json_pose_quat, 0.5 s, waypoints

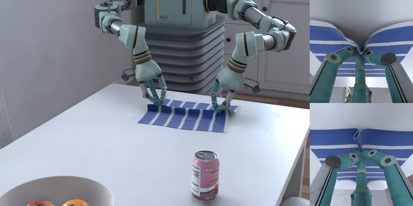R 578 139 40, -3 34 -94, -91 38 17, 0, tips 0 -6 146, 6 3 146, -4 3 147. L 558 354 41, 3 -34 -94, 82 55 -17, 0, tips 0 6 147, 8 -5 147, -2 -4 147. Camera 2134 827 657, -86 -39 -34, -41 91 -1
{"right": {"position": [0.578, 0.139, 0.040], "rotation": [0.079, -0.533, 0.828, 0.154], "gripper": 0.000, "thumb": [0.000, -0.006, 0.146], "index": [0.006, 0.003, 0.146], "middle": [-0.004, 0.003, 0.147]}, "left": {"position": [0.558, 0.354, 0.041], "rotation": [0.092, 0.450, 0.876, -0.146], "gripper": 0.000, "thumb": [0.000, 0.006, 0.147], "index": [0.008, -0.005, 0.147], "middle": [-0.002, -0.004, 0.147]}}

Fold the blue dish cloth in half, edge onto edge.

{"right": {"position": [0.578, 0.150, 0.053], "gripper": 0.045, "thumb": [0.000, -0.031, 0.146], "index": [0.027, 0.016, 0.147], "middle": [-0.027, 0.016, 0.146]}, "left": {"gripper": 0.030, "thumb": [0.000, -0.017, 0.131], "index": [-0.021, 0.012, 0.123], "middle": [0.024, 0.014, 0.122]}}
